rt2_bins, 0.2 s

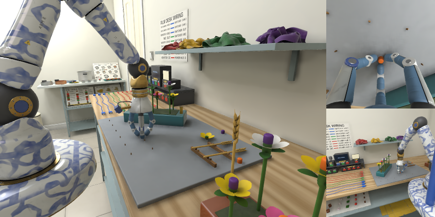R 413 109 28, -1 -1 -100, 30 95 -1, 21, tips 0 -18 146, 17 9 145, -16 9 146. Base. Camera 222 -549 323, 38 88 -28, 92 -40 -3

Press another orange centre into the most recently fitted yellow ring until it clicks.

0 128 128 128 128 128 128 223 128 128 129 130 129 130 126 129 130 128 128 128
